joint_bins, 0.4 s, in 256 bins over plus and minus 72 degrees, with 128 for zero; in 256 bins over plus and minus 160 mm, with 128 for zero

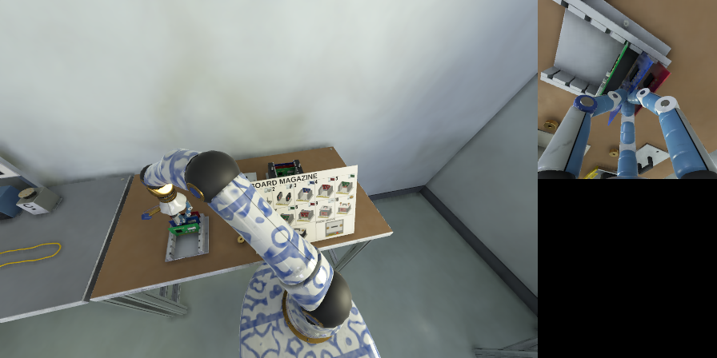R joints -41 45 4 80 -3 54 47, 460 377 933, 0 0 -100, 100 -3 0, 0, tips 0 -8 146, 6 4 146, -5 4 146. Torso joints 573. Base. Camera 16 132 1595, 64 -16 -75, -24 -97 0

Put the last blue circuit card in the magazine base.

128 119 128 124 129 141 127 16 128 128 128 128 128 128 128 128 128 128 128 128 128
